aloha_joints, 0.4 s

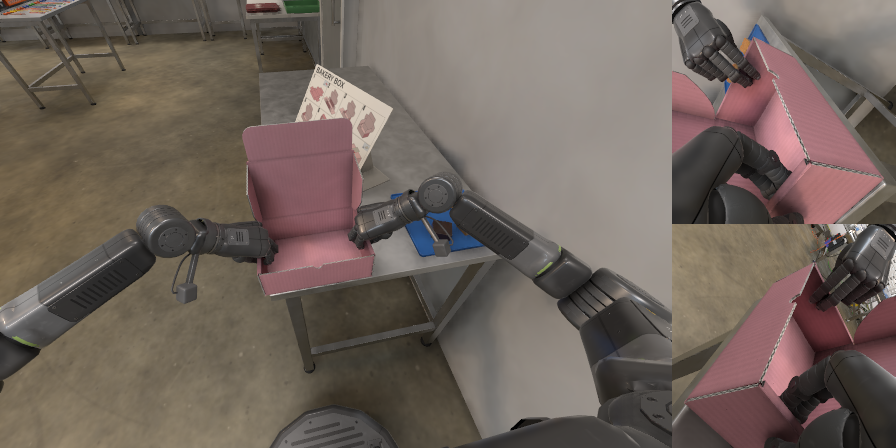R joints 40 48 -41 103 83 -64 -62, 471 -175 885, 33 5 -94, 0 100 6, 4, tips 15 37 124, 24 55 125, 6 56 125, -10 43 56, -22 42 50. L joints 55 41 -63 104 75 -54 -45, 471 74 886, 34 -5 -94, 1 100 -5, 4, tips 15 -38 124, 24 -56 125, 7 -57 126, -10 -43 56, -22 -42 51. Torso joints 310. Base. Head -12 46. Camera 85 -18 1400, 66 -14 -74, -21 -98 1
[0.952, 0.716, -1.097, 1.815, 1.306, -0.944, -0.783, 0.04, 0.015, -0.038, 0.124, 0.024, -0.056, 0.125, 0.007, -0.057, 0.126, -0.010, -0.043, 0.056, -0.022, -0.042, 0.051, 0.690, 0.835, -0.714, 1.798, 1.441, -1.109, -1.086, 0.04, 0.015, 0.037, 0.124, 0.024, 0.055, 0.125, 0.006, 0.056, 0.125, -0.010, 0.043, 0.056, -0.022, 0.042, 0.050, 0.310, 0.000, 0.000, 0.000, -0.210, 0.804]

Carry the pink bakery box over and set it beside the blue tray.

[1.009, 0.533, -1.115, 1.574, 1.314, -0.946, -0.870, 0.00, 0.017, -0.062, 0.114, 0.021, -0.045, 0.120, 0.005, -0.044, 0.119, -0.010, -0.044, 0.055, -0.022, -0.042, 0.051, 0.753, 0.792, -0.693, 1.556, 1.523, -1.151, -1.287, 0.00, 0.018, 0.061, 0.113, 0.021, 0.043, 0.121, 0.005, 0.045, 0.119, -0.011, 0.043, 0.056, -0.022, 0.042, 0.050, 0.311, 0.000, 0.000, 0.000, -0.210, 0.804]
